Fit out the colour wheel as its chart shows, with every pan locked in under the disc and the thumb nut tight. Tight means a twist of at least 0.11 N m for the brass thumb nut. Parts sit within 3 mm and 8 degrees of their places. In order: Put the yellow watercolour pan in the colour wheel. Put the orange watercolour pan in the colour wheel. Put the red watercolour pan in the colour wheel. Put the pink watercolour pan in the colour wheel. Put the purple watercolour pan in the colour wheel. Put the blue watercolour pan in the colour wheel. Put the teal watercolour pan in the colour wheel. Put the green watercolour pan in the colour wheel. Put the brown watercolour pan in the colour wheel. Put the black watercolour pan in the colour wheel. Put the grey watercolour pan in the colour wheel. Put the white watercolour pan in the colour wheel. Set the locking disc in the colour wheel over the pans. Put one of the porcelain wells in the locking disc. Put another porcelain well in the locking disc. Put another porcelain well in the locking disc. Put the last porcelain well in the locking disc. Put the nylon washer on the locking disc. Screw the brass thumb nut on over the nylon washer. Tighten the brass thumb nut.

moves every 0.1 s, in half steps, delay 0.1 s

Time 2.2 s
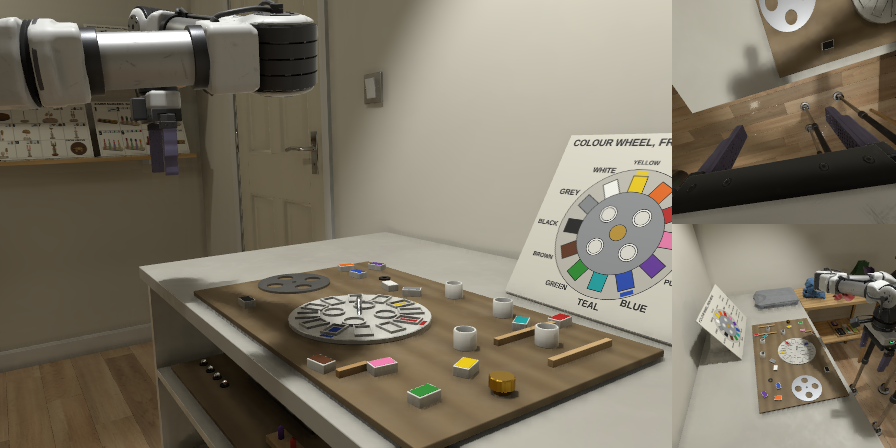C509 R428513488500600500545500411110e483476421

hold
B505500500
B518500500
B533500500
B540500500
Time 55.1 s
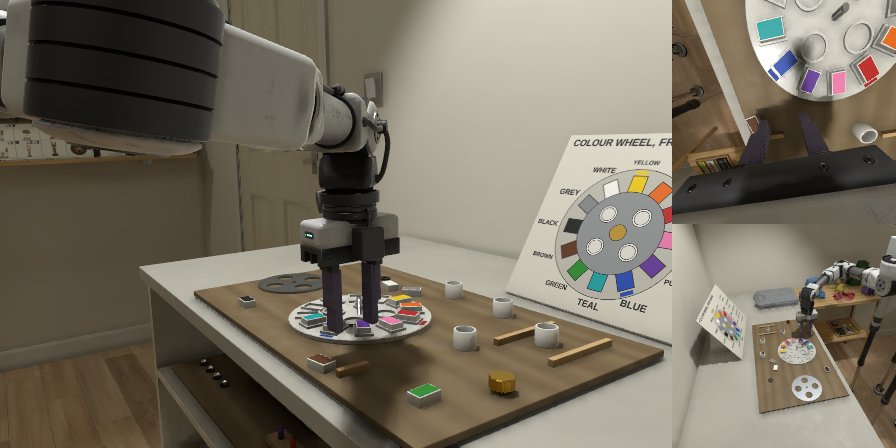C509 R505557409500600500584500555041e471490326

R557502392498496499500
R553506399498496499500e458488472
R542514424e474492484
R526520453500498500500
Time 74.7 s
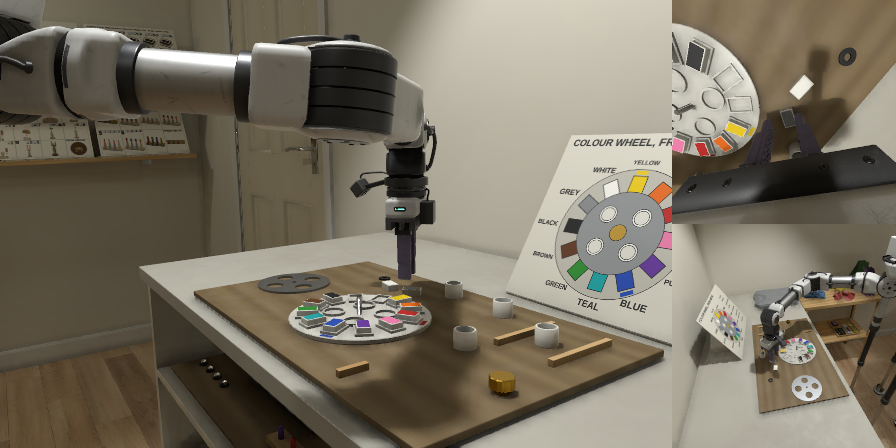C509 R529558475499600500529501596030e502491389

hold
hold
hold
R501508498500498500500
R501518498500496500500
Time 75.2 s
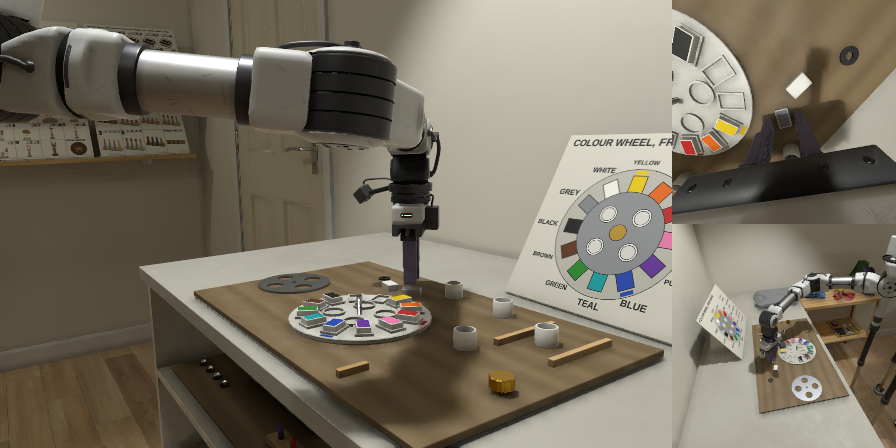C509 R530560475500600500526500597030e502492390

R501522498
R500518500
R500512500
hold
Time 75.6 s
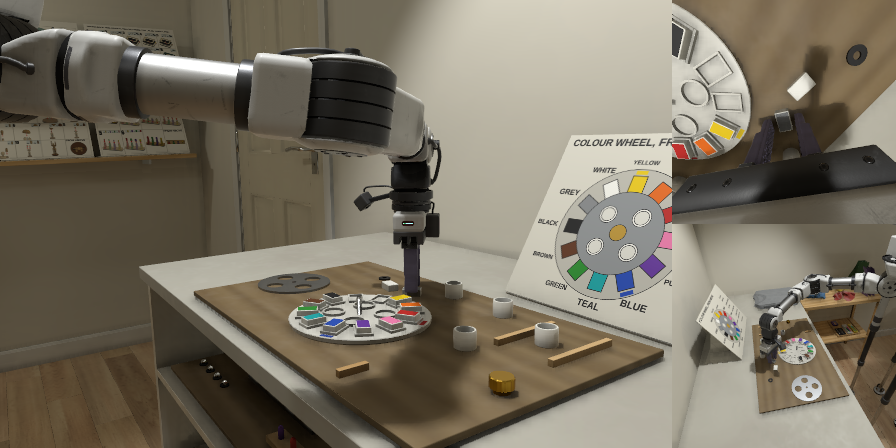C509 R530564475500600500524500597030e502494390

hold
R500498500500500500470
hold
hold
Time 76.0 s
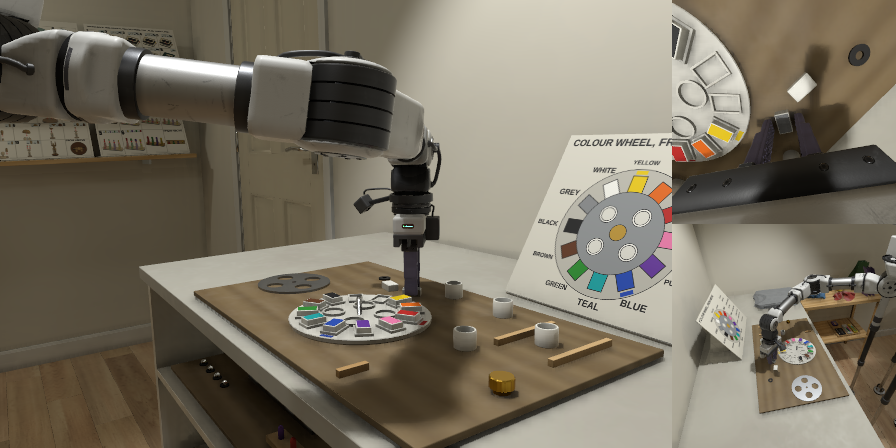C509 R530564475500600500524500597030e502494390

hold
hold
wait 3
R498482499500502500500
R495464497500510500500
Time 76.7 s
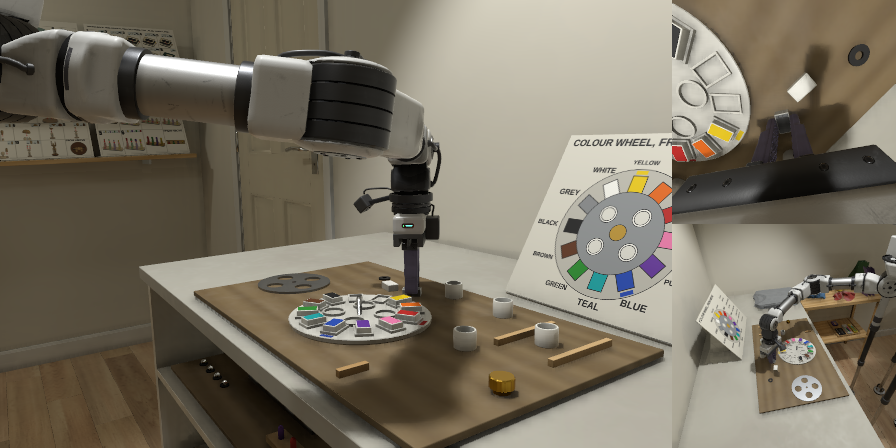C509 R530564475500600500524500597018e502494390

R480458491500534500500e501478478
R461468484500560500500e500482471
R451480477500578500500e497494463
R445488477500586500500e495504467
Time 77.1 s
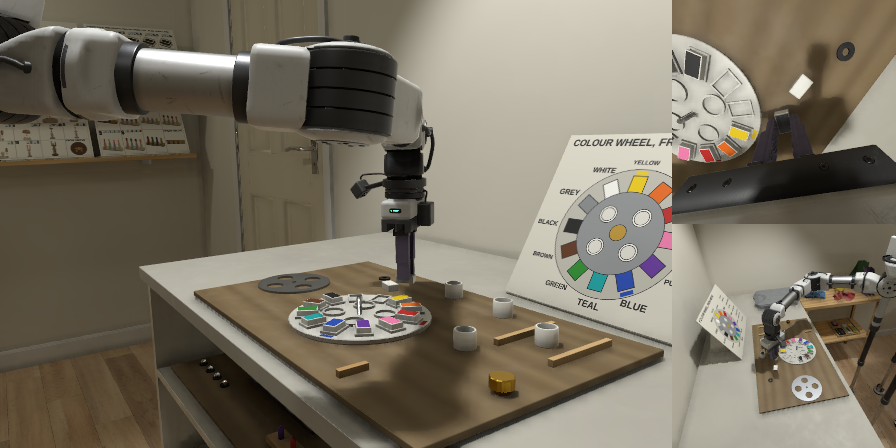C509 R526558473500600500544500590018e502491387

R444498474499590502500e495510469
R443502476499590502500e494510466
R445506477501590503500e493514468
R448508478500584500500
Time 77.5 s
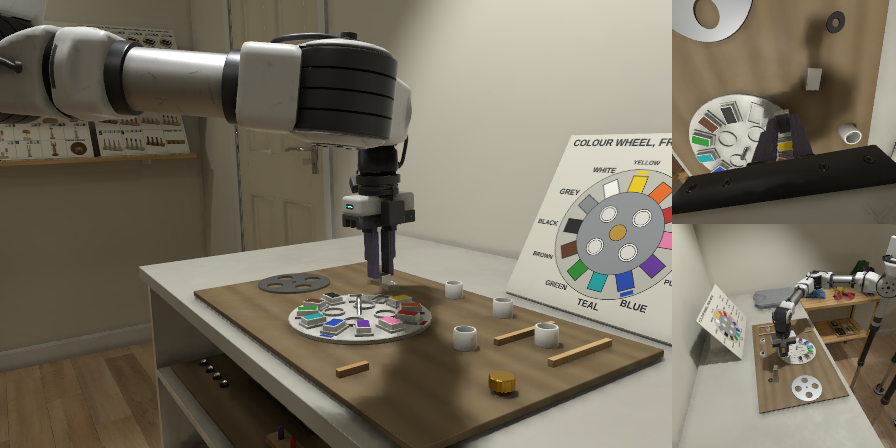C509 R515556469500600500587500549018e501492380

R462514482500564500500
R475520488499542502500
R487514494499522502500
hold
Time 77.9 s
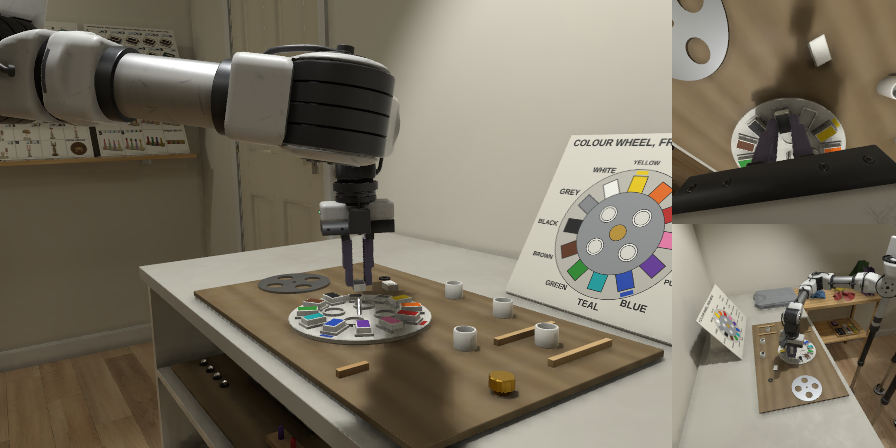C509 R507559465500600500600500505018e500496375

R500500500
hold
hold
R500504500
R500508500
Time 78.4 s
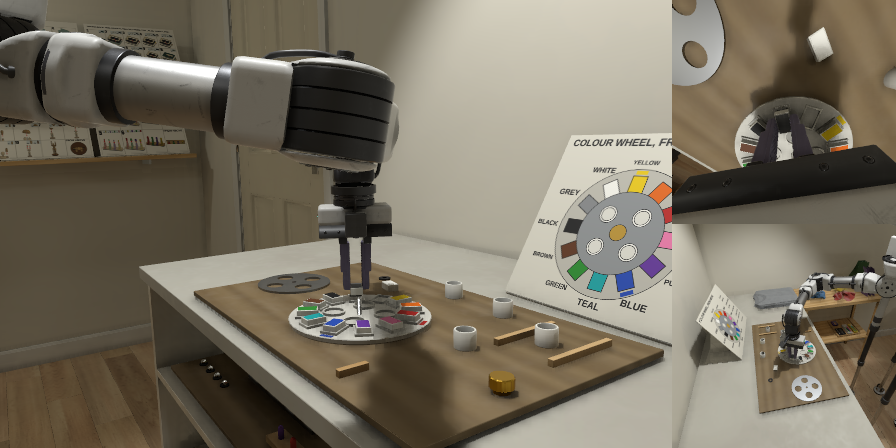C509 R506559465500600500600500501018e500496375

R500514500
R500516500
R500512500
hold
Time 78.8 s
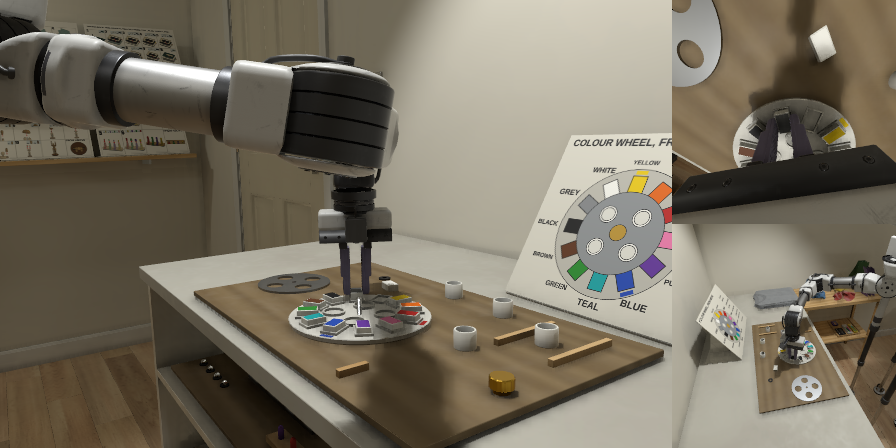C509 R506562465500600500600500501018e500497375

hold
R500502500500500500514
R500502500500500500506
hold
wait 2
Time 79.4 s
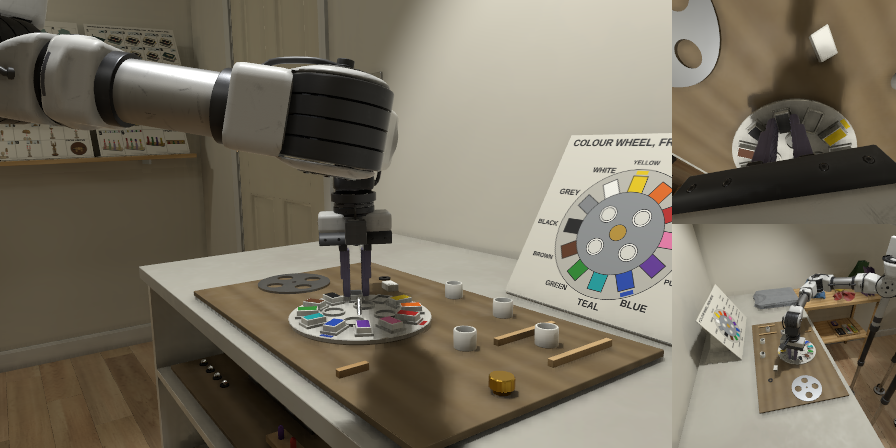C509 R506562465500600500600500501021e499498375

R500500500
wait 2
R502482501
R506468507500496500500
R523466531500486500500e511476534
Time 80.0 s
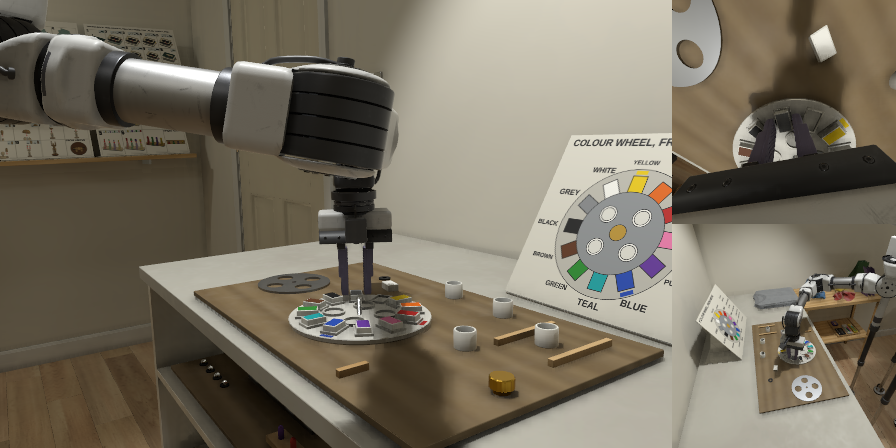C509 R507560465500600500600500501024e499497375

R545480560500474500506e514478560
R564492585500466500500e514484588
R568502591500462500500e509494599
R553514571501470498500e504500581
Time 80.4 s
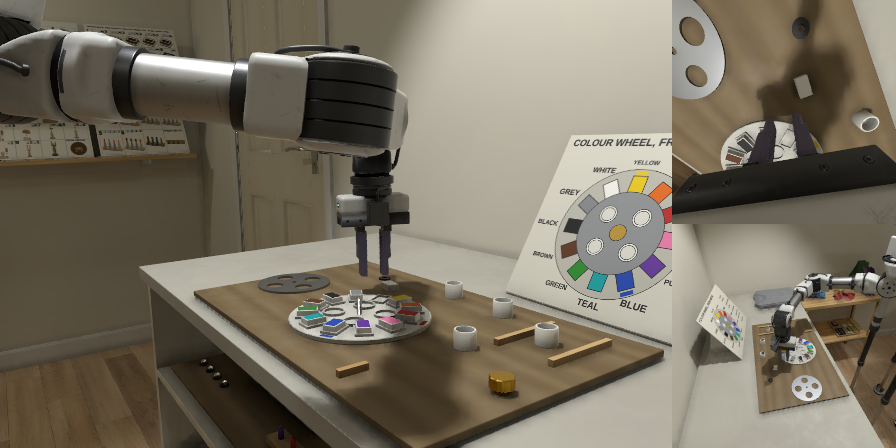C509 R516557477500600499598501519024e502493386

R533524544501482498500
R514520517501492498500
hold
hold
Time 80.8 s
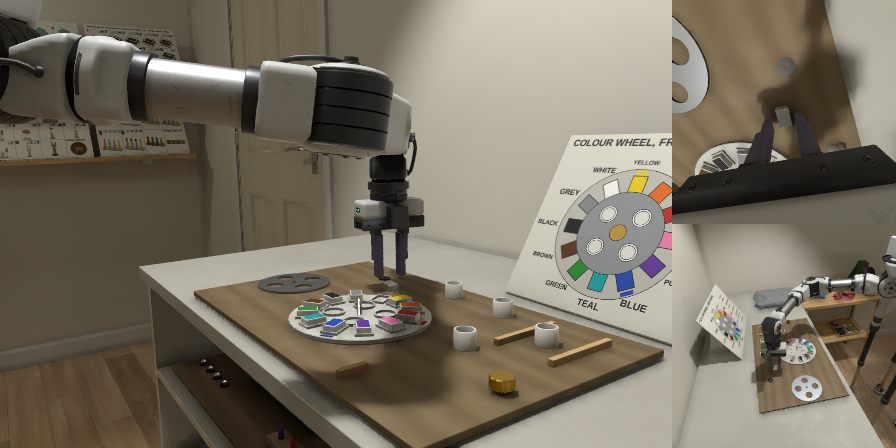C509 R522560485500600500595500531030e502494398

hold
hold
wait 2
R501508498
R501518498
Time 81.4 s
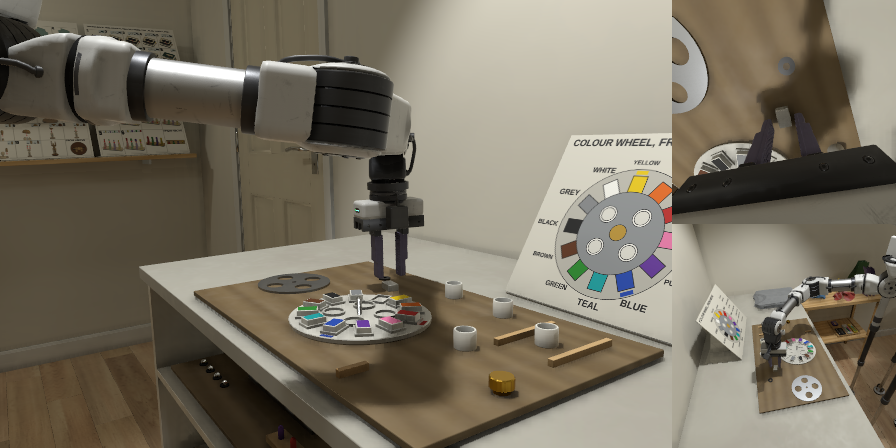C509 R522560485500600500595500531030e502494398

R499522497
R498520499
hold
R500506500
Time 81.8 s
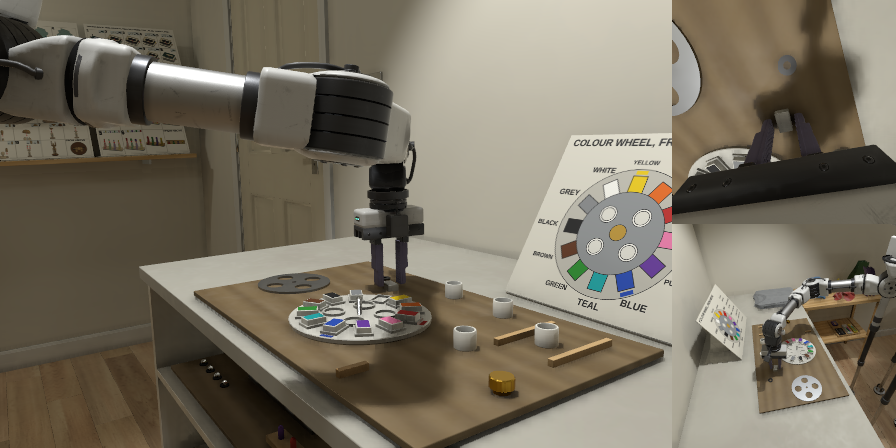C509 R522564485500600500595500531030e502496398

hold
R500500500500502500470
hold
hold
hold
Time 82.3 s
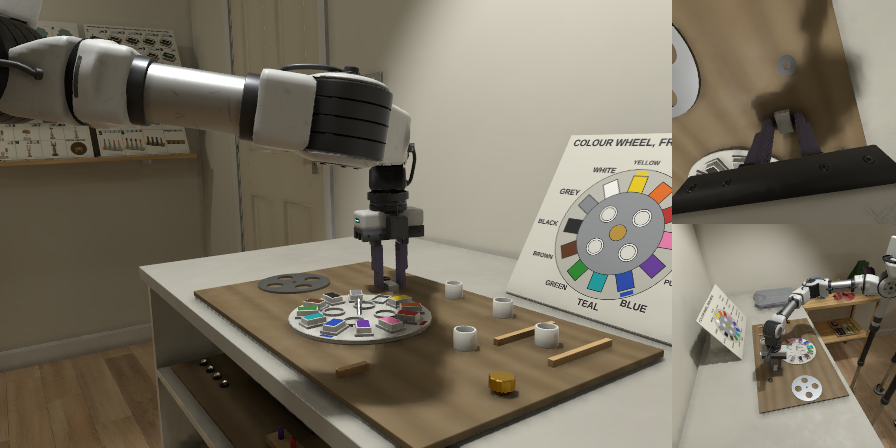C509 R522564485500600500595500530030e502497398

hold
hold
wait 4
R501484498
R498468495500506500500
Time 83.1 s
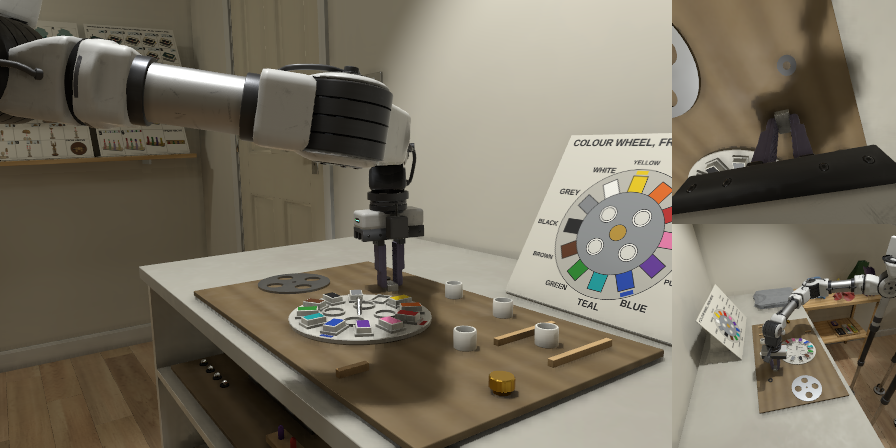C509 R522564485500600500595500530018e502497398

R493458477500524500500e504478473
R487464457500546500500e502482453
R485476438502564501500e498494433
R483490428501574503500e493506429
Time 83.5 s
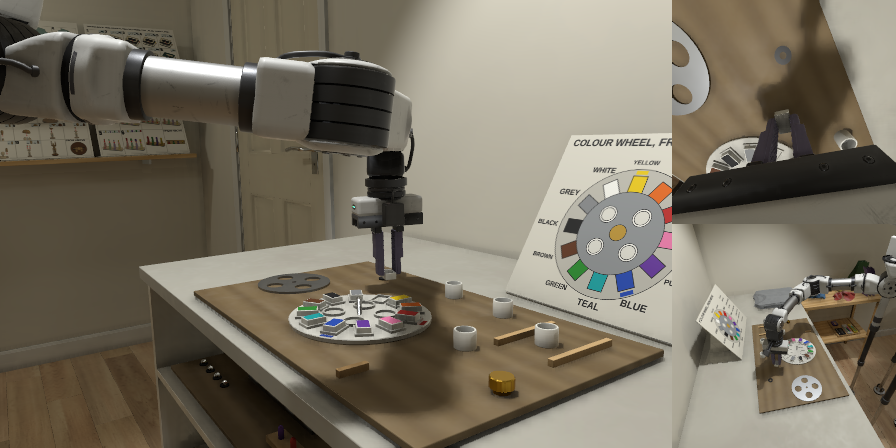C509 R521558481501600500599499515018e502493393

R482502425499576502500e489512424
R481508432499572502500e487512432
R486516449500554500500e488516450
R490520469500532500500
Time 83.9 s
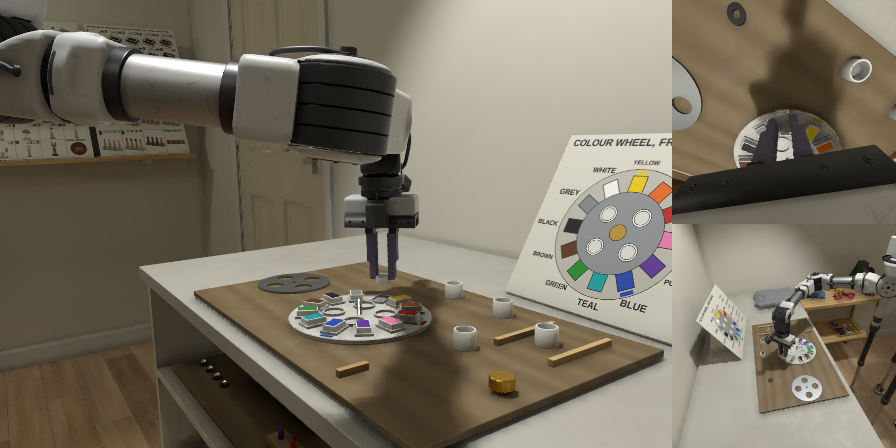C509 R517557467500600500594500465018e500495378

R495516487499514502500
hold
hold
hold
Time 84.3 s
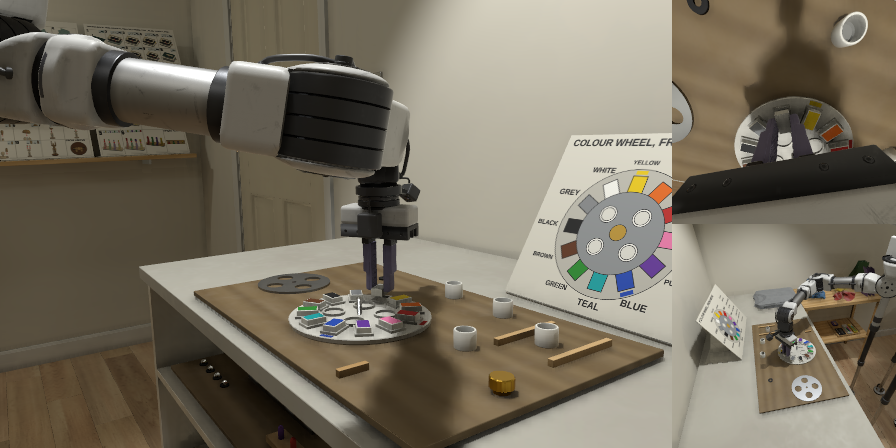C509 R516560462500600500587500451018e499497374

R500504500
R500508500
R500514500
R500516500
hold
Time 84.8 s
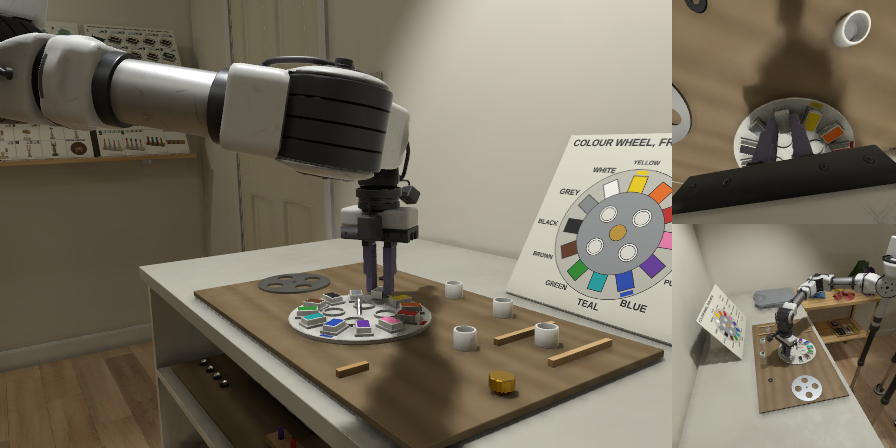C509 R516561462500600500587500452018e499498374

hold
hold
R500502500501500498515
R500502500501500498506
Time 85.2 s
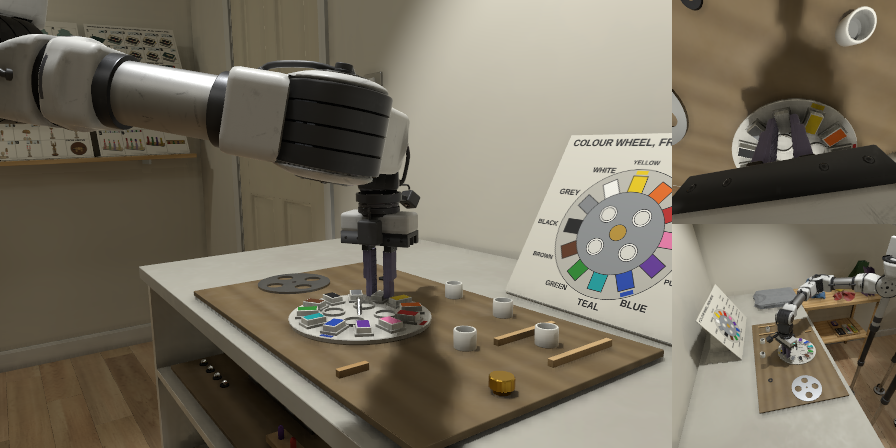C509 R516562462500600500587500452018e499499374

R500500500500500500500
hold
hold
hold
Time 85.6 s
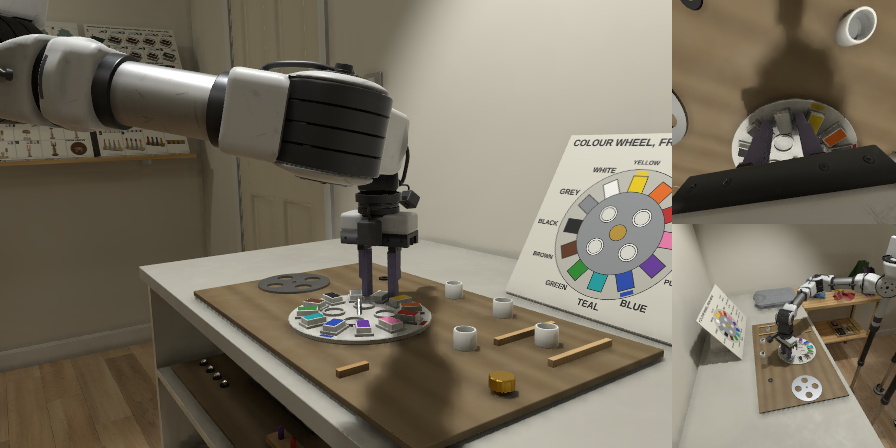C509 R516562462500600500587500452026e499499374

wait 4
R499484502
R494468508500504500500
R473464529500514500500
R446474554500524500540e511492547
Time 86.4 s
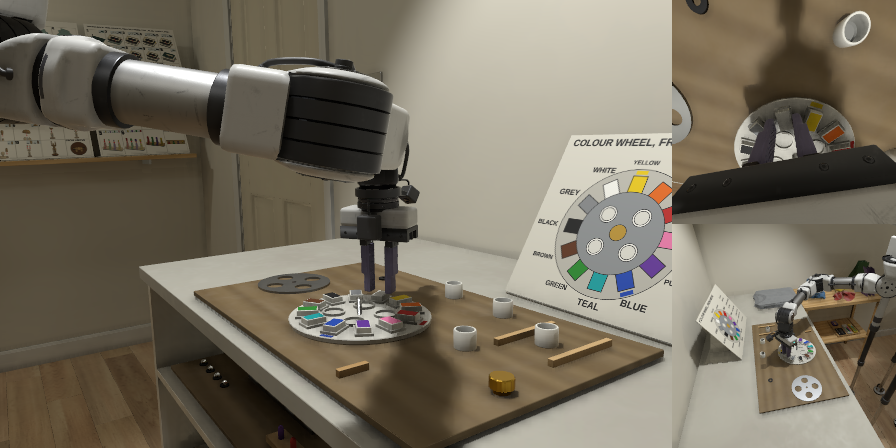C509 R515559463500600500587500451024e499498374

R422488578500534500540e512500569
R412496589500542500540e510508588
R405500595500544500540e505514593
R405502595500544500540e500514599
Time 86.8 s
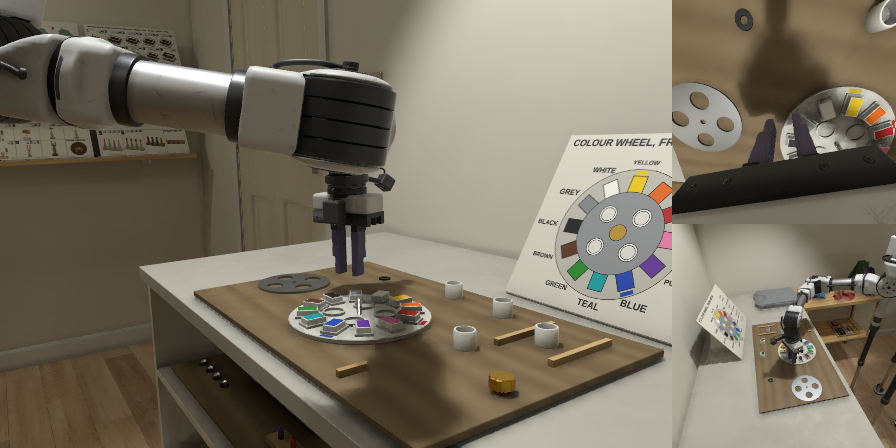C509 R502556477500600500574500433025e501498387

R408504594500542500527e494514603
R416510587500540500500e489516596
R438522562502528501500e487520567
R464530534502516501500e489518537
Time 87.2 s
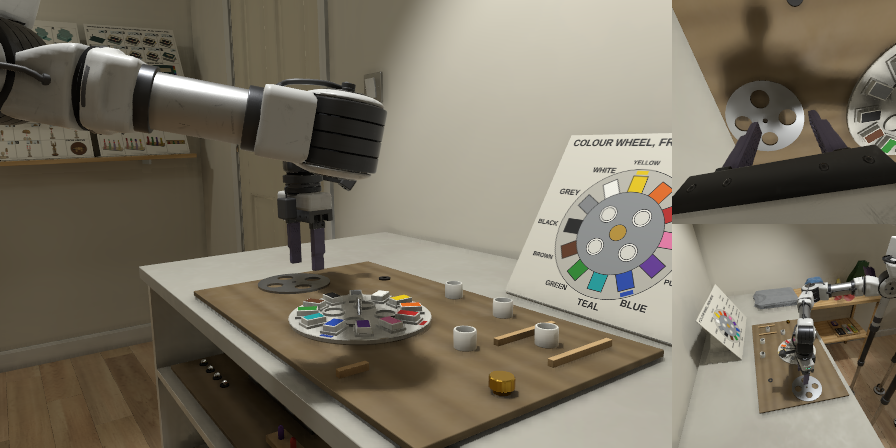C509 R484557495500600499552499415066e500500407

R488524512
hold
hold
R500500500500500500500
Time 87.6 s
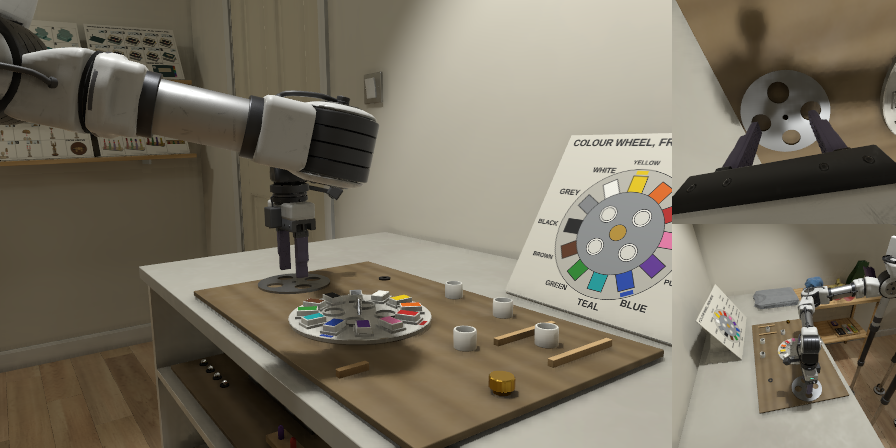C509 R479561500500600500546500411066e499503412

hold
R501506498500498500500
R499514497500494500500
R500522496500494500500
R501524498500496500500
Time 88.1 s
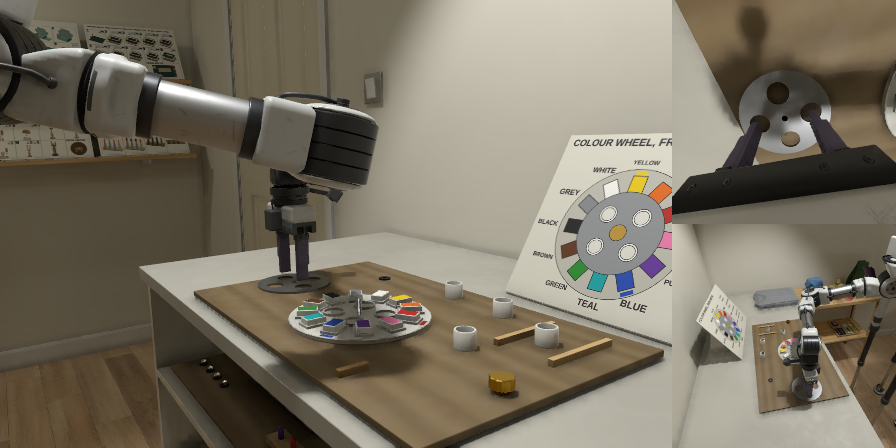C509 R479563499500600500548500412066e499503412

R501518498
R500508500
hold
hold
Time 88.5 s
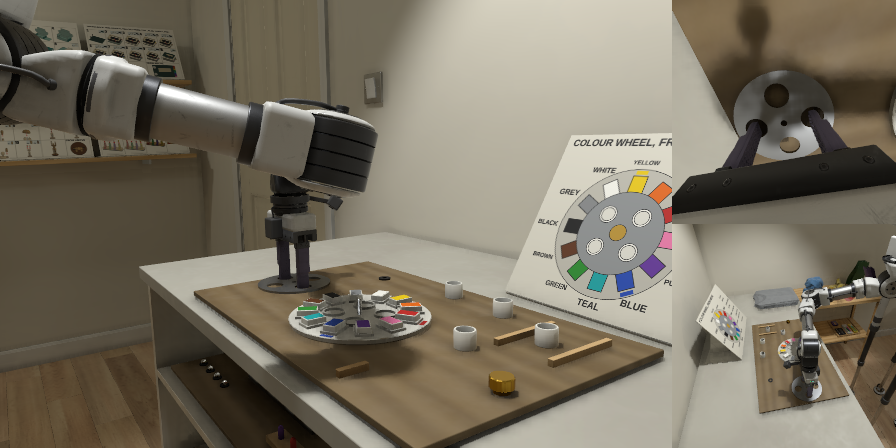C509 R479566499500600500549500413066e498505411

R500500500500500500460
R500500500500500500460
R500500500500500500460
hold
R500500500500500500460
R500500500500500500490
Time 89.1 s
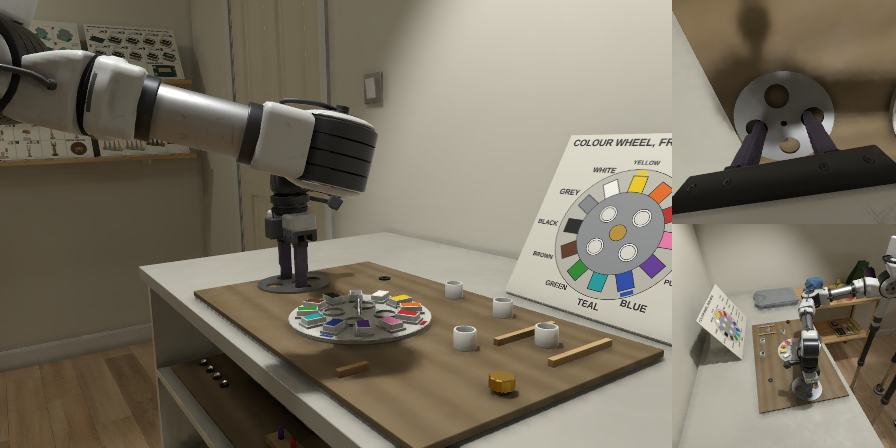C509 R479566499500600500549500413052e498505411

R500500500500500500490
R500500500500500500490
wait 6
R501474498
R506450492500504500500
R522436462500516500500e513470462
R539444425500530500500e515478421
R556464394500542500500e510490388
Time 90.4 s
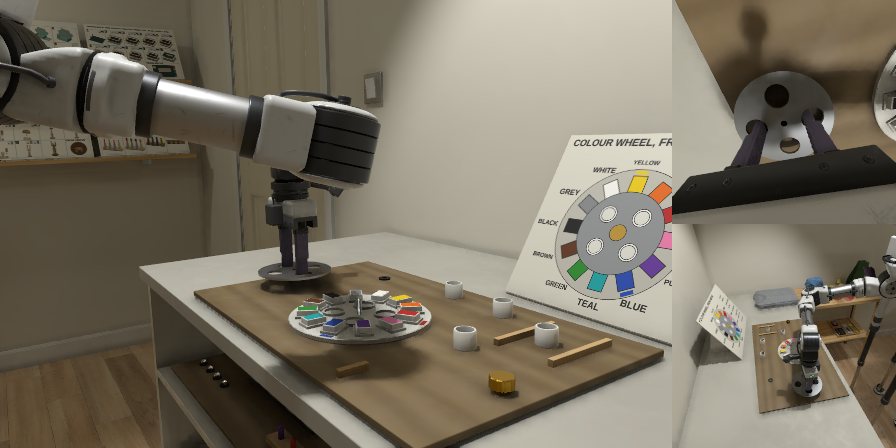C509 R481558497500600500545500411052e500502409

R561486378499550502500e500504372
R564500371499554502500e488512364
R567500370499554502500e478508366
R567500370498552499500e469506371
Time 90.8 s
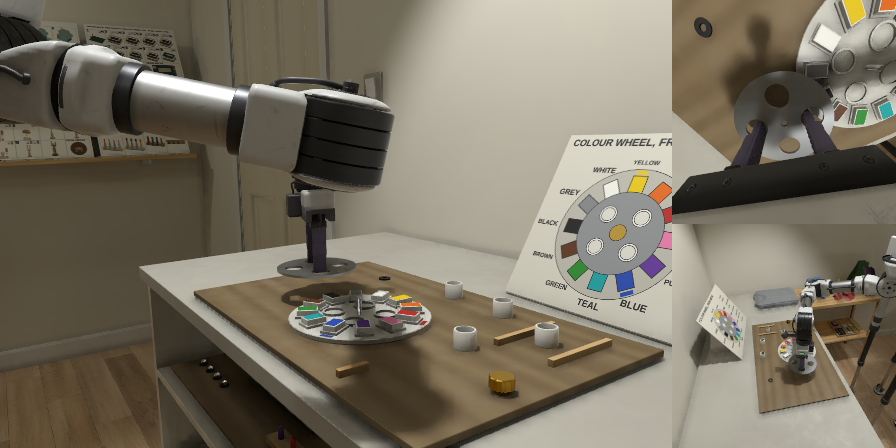C509 R492554474500600501514501401052e500502384

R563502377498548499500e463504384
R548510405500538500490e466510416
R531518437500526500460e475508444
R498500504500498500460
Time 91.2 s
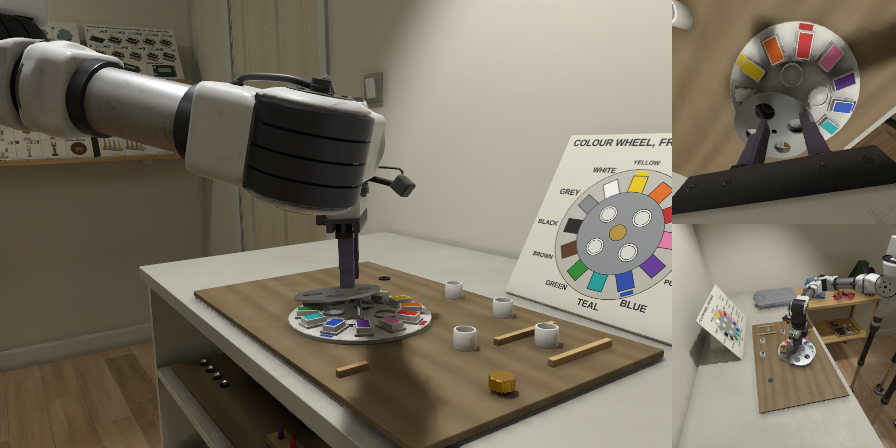C509 R505554450500600501481501402042e493503361

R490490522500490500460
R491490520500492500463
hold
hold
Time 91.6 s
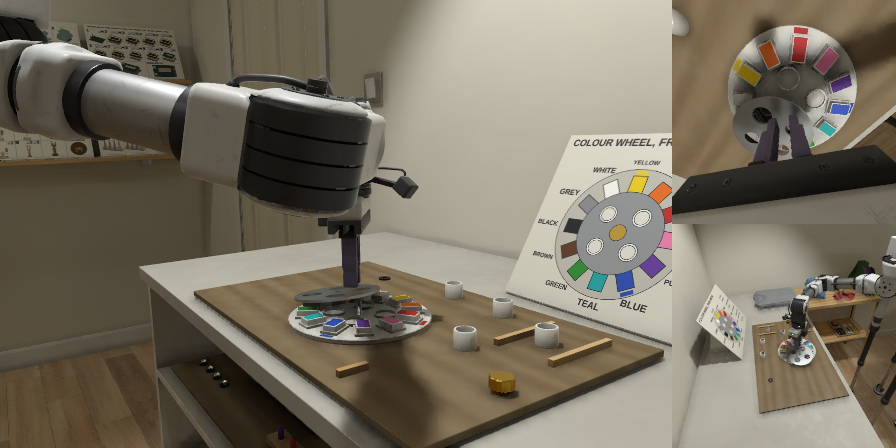C509 R504554450500600501482501402008e493503361

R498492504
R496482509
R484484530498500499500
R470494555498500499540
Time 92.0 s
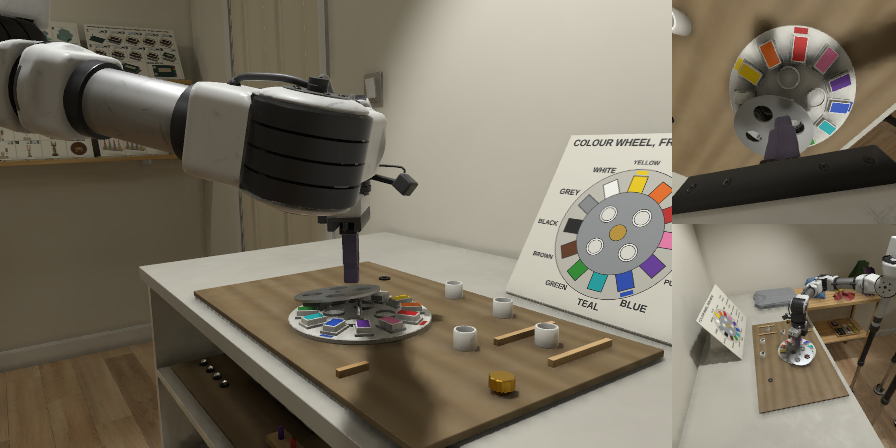C509 R504552451500600501482501402000e494503361

R456504581498500499540e525502580
R451510592500500500540e522506590
R459520574500500500540e515508573
R475528544500500500540
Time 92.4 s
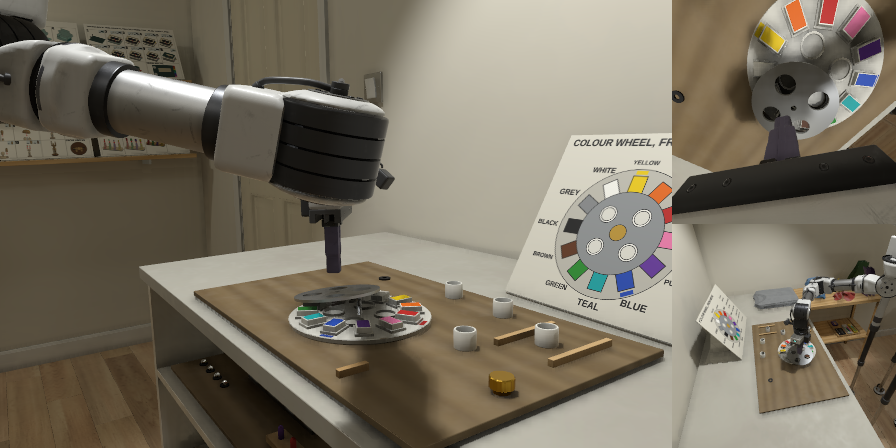C509 R497552465500600500482500402000e498503376

R492522518500500500540
R497510505502500501540
R500502500502500501540
R500500500500500500540
